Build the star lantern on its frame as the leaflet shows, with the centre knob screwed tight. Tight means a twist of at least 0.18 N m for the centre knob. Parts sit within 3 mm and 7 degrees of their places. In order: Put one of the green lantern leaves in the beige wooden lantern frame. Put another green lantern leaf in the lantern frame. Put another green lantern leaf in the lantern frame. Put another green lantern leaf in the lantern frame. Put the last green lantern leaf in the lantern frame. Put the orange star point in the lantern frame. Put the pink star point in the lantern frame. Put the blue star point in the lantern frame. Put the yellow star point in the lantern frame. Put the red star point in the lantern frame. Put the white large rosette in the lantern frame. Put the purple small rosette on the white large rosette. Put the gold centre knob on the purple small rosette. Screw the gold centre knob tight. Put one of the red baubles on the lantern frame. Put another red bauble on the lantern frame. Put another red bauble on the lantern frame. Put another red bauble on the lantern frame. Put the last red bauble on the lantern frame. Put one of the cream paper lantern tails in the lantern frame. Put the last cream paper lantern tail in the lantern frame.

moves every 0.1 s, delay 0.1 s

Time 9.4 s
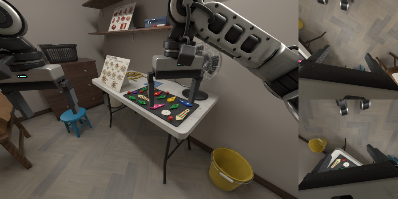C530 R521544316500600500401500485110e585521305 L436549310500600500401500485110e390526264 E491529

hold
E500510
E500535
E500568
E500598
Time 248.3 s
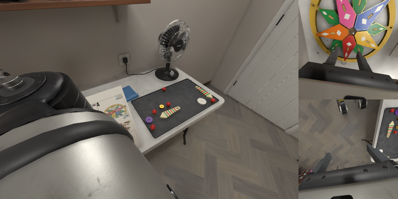C546 R589537262500600500434500575110e614515203 L359613334500600500548500412054e395537275 E549546

L500491500
hold
hold
hold
B505500496
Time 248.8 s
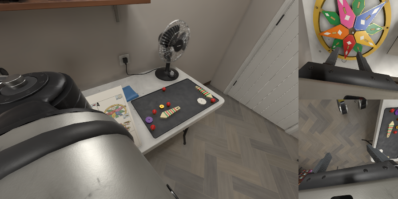C546 R589537262500600500434500575110e614515203 L359612334500600500548500412054e395536275 E549546

B518500486
B534499475
Re500496497 B545499468
L502499502 B546499467
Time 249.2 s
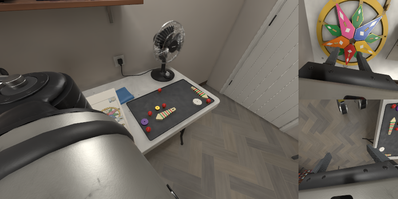C546 R589537262500600500434500575110e614514202 L360612334500600500548500412054e395536275 E549546

B537499473
B521499484
Re500504503 L497500497
hold
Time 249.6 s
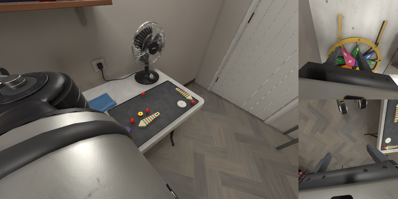C546 R589537262500600500434500575110e613515202 L359612334500600500548500412054e394536274 E549546

hold
hold
hold
hold
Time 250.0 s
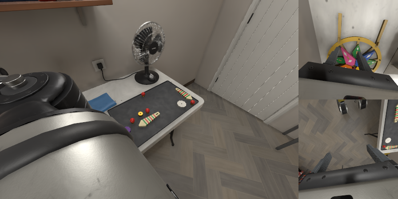C546 R589537262500600500434500575110e614515203 L359612334500600500548500412054e395536275 E549546

L508499504500502500515
L517497510500503500500
L529496516500505500500
L538496520500507500500
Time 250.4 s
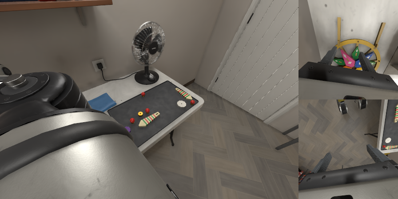C546 R589537262500600500434500575110e614515203 L366611338500600500544500410069e395534275 E549546

L541497522500507500500
L541497522500507500500
L540497520500507500500
L540497518500507499500
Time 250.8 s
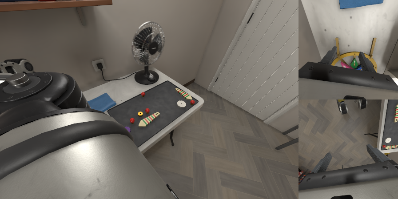C546 R589537262500600500434500575110e614515203 L382609346499600500535500406069e395531279 E549546

L542497515500507499500
L542497512500508500500
L543497510500508500500e502499512
L545497510500507500500e502501512
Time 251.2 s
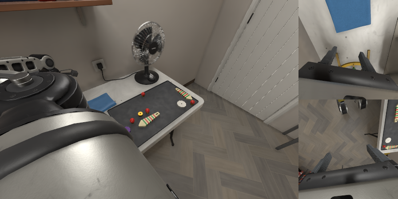C546 R589537262500600500434500575110e614515203 L403608352500600500523500403069e396530284 E549546

L545498509500507500500
L545501508500508499500
L545502508500508499500
L545501507500507500500
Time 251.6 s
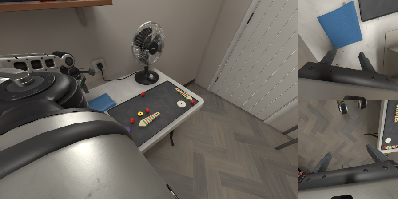C546 R589537262500600500434500575110e614515203 L420608356500600500513500401069e398530292 E549546

L545500505500507500500e507503522
L544499503500508500500e508505521
L543500503500508499500
L543500503500507499500
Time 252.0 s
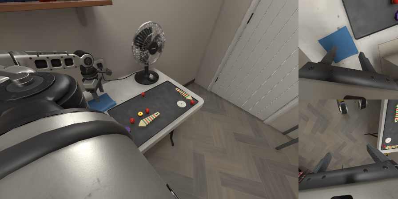C546 R589536262500600500434500575110e614515203 L442607358500600500500500400069e402531302 E549546

L544500505500507500500
L545501505500507500500
L545501505500507500500
L545500504500508500500
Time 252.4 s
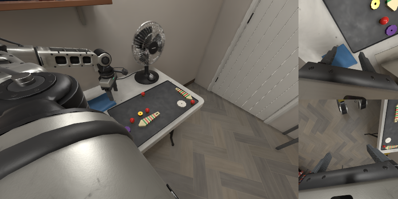C546 R589536262500600500434500575110e614515203 L459608360500600500491500400069e409531315 E549546

L546500503500508500500
L547501502500507499500
L547501502500507499500
L547501502500508500500
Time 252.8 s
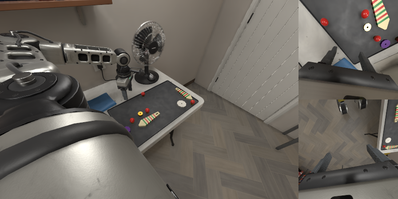C546 R589536262500600500434500575110e614515203 L482608361500600500478500402069e421533328 E549546

L547502502500509500500
L546502502500509500500e536500524
L546502502500509500500e538499521
L546502503501509499500e539500519
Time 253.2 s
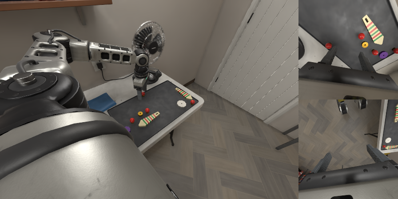C546 R589537262500600500434500575110e614515203 L503610362500600500465500406069e438535339 E549546

L545502502500509499500
L546499503500509500500
L546501502500509500500
L546504501501508500500
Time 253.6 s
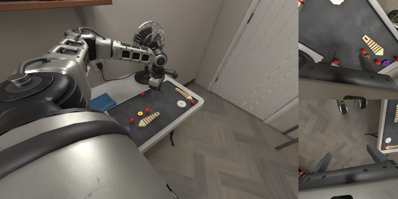C546 R589537262500600500434500575110e614515203 L520609363500600500454499411069e456535345 E549546

L545505499501507499500
L544505498500506499500
L543505500500504500500
L542507501500503500500
